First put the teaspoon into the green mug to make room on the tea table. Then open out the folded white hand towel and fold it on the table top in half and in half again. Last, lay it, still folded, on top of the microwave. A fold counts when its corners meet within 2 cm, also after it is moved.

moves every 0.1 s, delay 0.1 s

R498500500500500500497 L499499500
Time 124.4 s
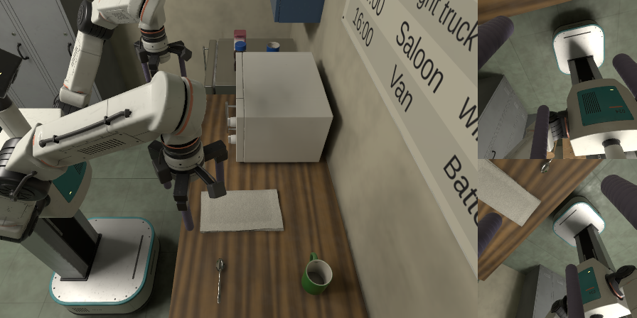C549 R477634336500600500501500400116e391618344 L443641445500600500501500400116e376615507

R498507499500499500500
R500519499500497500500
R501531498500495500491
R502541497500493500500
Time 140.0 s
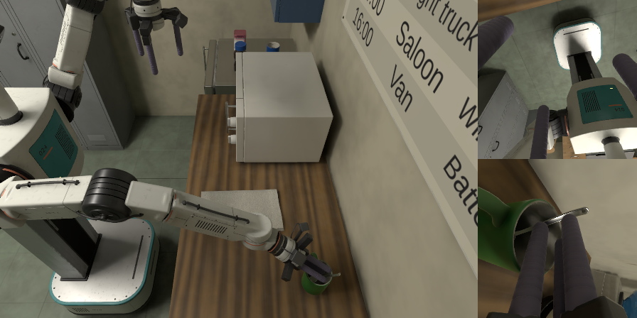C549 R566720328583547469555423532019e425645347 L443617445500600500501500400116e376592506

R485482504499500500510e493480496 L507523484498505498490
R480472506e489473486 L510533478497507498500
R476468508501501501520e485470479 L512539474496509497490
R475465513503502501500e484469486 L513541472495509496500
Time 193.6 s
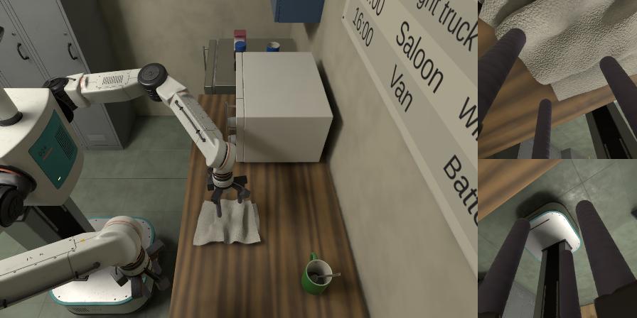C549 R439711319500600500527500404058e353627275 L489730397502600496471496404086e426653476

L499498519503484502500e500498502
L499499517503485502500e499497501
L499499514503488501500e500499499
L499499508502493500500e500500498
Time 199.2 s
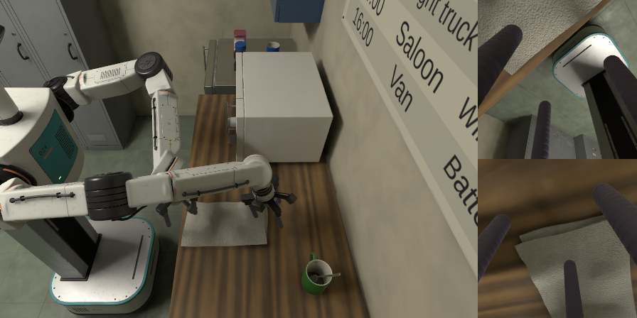C549 R530731385527596500546487412098e425645347 L452733386498600500451499413098e425649478

R495514507499498502500 L536515501e504521489
R496516505 L527516501e503519490
R496517503500499500500 L515516501
R496516501 L507515501
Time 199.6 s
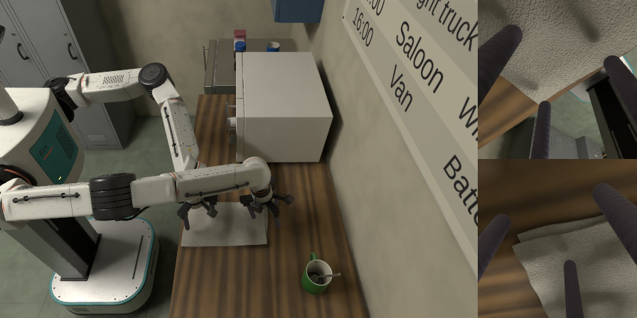C549 R529739387525597499549487414098e426649348 L465740386497600500451499413098e427657474

R498513500 L502512500
R499508501 L493507500
L486502501
L482502501e500502507
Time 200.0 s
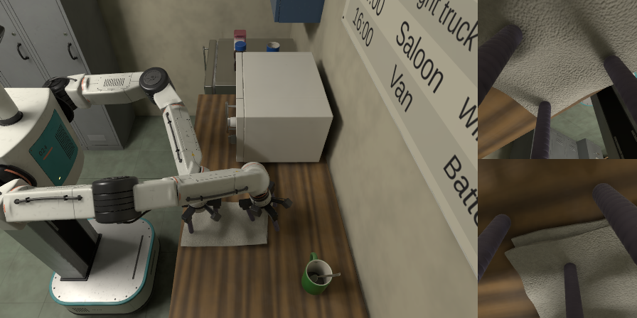C549 R529742387525597500549487414098e427651349 L465744386499600500451499413098e427657474

L481501500
L480501500
R498504500500500500500 L480501500
L480501500
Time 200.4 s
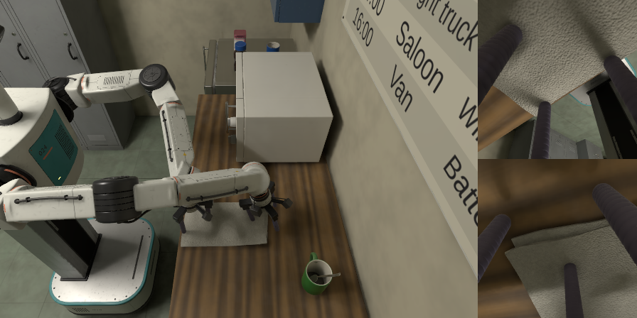C549 R529742387525597500549487414098e427651349 L458744386499600500451500413098e426655476

L480501501e500501505
L481501501e500502505
R499503501 L483500500e500501502
R499496501 L488493500
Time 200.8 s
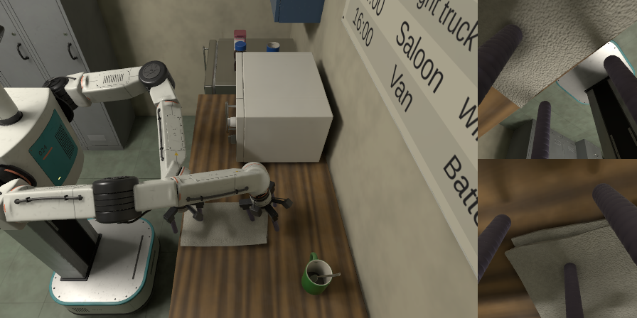C549 R529742387524597500549488414098e427651349 L451744386500600500451500413098e426654478

R499487501 L494485500
R499478500 L497478500
R498472500 L498475500e498491502
R497475501 L499478501
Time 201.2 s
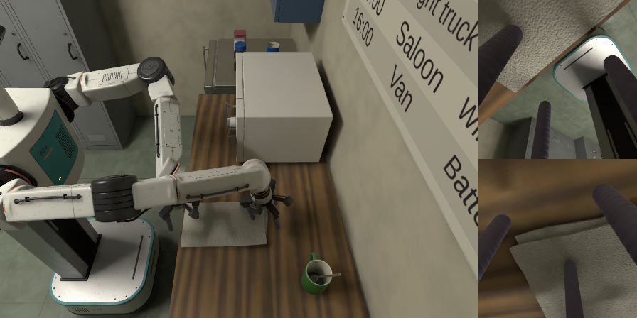C549 R529736387525597500549488414098e426647348 L449737386498600500451499413098e425649479

R498483501 L499485501
R499492501 L500492501
hold
hold
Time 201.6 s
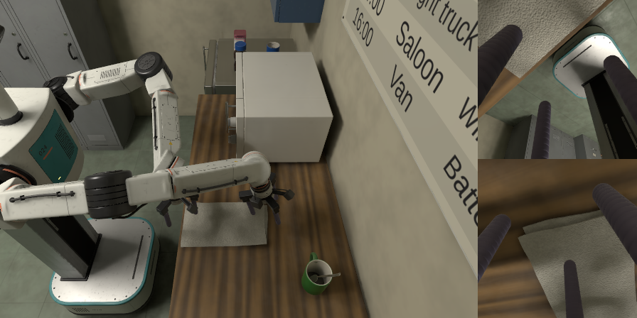C549 R529730387525597500549487414098e425645348 L449732386498600500451499413098e424647479

R498499500
R496499498500499500500 L500499502
R490499489499496502500 L508499508500496500500
R483500477499493504500 L518500516500492500500e501505509
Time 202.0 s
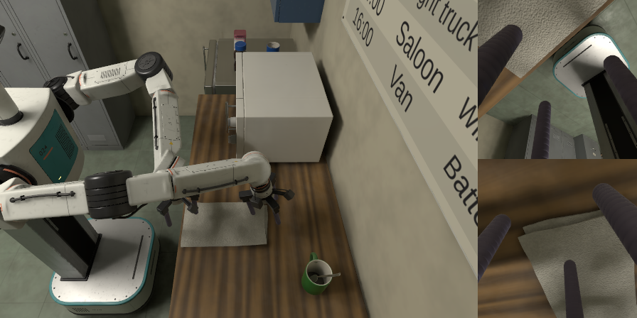C549 R528730386524597500550488414098e424643346 L450732387498600500451499413098e424646480

R475501466498490505500 L527500523500490499500e501506513
R469502461498487506496 L534500526500488499497e500504513
R463502463498486508500 L539499526501485499500e501505506
R458502467497485509490 L543500523501484499500e502507499
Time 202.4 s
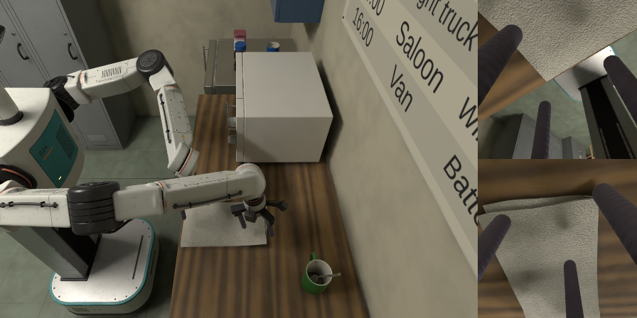C549 R517731371516599501565490425094e419638330 L463732397499600500467499405095e424648485

R455501476497484508500 L547501517501485499494e503510490
R453502484497485508496 L548502512501485499489e504513481
R457507489497487508500 L542507508501487499500e504516477
R466514493498490507500 L534513506501490498500e504519478
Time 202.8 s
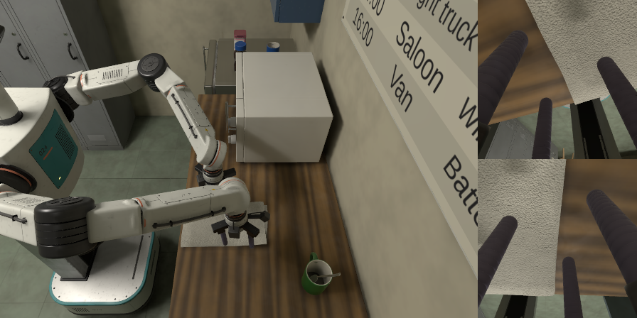C549 R497733361505600499581496442084e412632318 L484733404499600501491501400084e426652479

R480519497499494504500 L519520503500494498500
R493522500 L505522501
R498520501 L499520501
R498514501500500501490 L498515500500500499491
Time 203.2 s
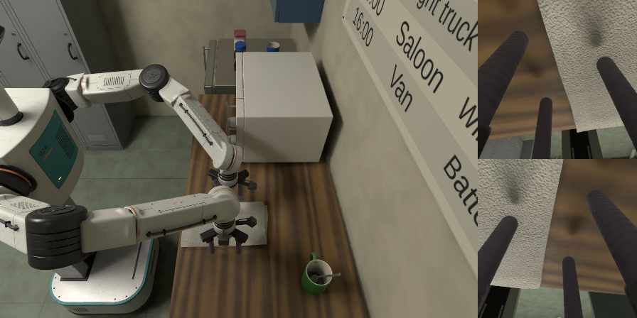C549 R491742360500600498586499449084e413635317 L492742405499600501498501400084e427658476

R498507502 L498508499
R499502503501500500490 L498503498499500500481
R499503503501500500490 L498504498
R500502503501500500490 L499504498499501500491
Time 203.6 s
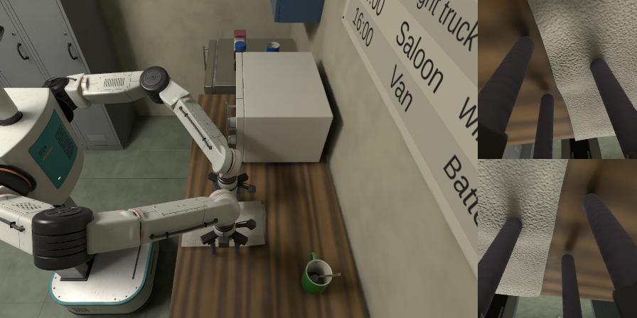C549 R490744360500600500586500449070e413637317 L492744404500600500498500400065e427659475

R500502504501500500490 L499504498498501500500
R499502504501500500490 L498504498499500501489
R499502503501500500490 L498504498499500501500
R499502503501500500490 L498504498499500500490
